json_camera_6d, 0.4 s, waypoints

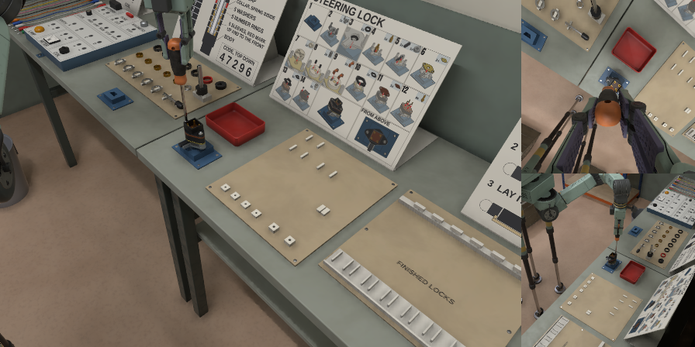R -174 -254 911, 0 73 68, 97 16 -17, 31. Base. Camera 682, 0 -73 -68
{"arm": {"position": [-0.174, -0.254, 0.911], "rotation": [0.232, -0.663, 0.712, 0.973, 0.159, -0.168], "gripper": 0.031}, "base": [0.000, 0.000, 0.000]}

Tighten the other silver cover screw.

{"arm": {"position": [-0.174, -0.254, 0.912], "rotation": [0.923, -0.262, 0.281, 0.384, 0.626, -0.678], "gripper": 0.022}, "base": [0.000, 0.000, 0.000]}
